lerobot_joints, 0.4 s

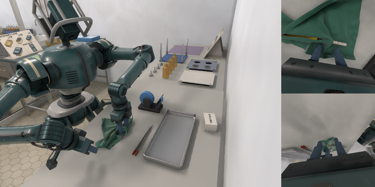R joints 70 60 -67 95 113 -86 -72, 443 -231 936, -15 55 -82, -96 -27 0, 40. L joints 98 6 -104 87 -81 81 -85, 427 -29 895, -1 7 -100, -27 96 7, 41. Torso joints 354. Base. Camera 933 -485 1440, -57 67 -48, 77 63 -5
{"right_j1.pos": 69.6, "right_j2.pos": 60.2, "right_j3.pos": -66.6, "right_j4.pos": 95.4, "right_j5.pos": 113.4, "right_j6.pos": -85.7, "right_j7.pos": -72.1, "right_grip.pos": 36, "left_j1.pos": 98.1, "left_j2.pos": 5.7, "left_j3.pos": -104.4, "left_j4.pos": 87.4, "left_j5.pos": -81.0, "left_j6.pos": 81.0, "left_j7.pos": -85.0, "left_grip.pos": 37, "t1.pos": 353.8, "forward.pos": 0.0, "left.pos": 0.0, "turn_left.pos": 0.0}

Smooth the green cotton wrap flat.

{"right_j1.pos": 69.7, "right_j2.pos": 60.2, "right_j3.pos": -66.6, "right_j4.pos": 95.3, "right_j5.pos": 113.4, "right_j6.pos": -85.7, "right_j7.pos": -72.2, "right_grip.pos": 36, "left_j1.pos": 98.0, "left_j2.pos": 8.3, "left_j3.pos": -104.5, "left_j4.pos": 90.3, "left_j5.pos": -81.5, "left_j6.pos": 79.9, "left_j7.pos": -84.6, "left_grip.pos": 53, "t1.pos": 353.6, "forward.pos": 0.0, "left.pos": 0.0, "turn_left.pos": 0.0}
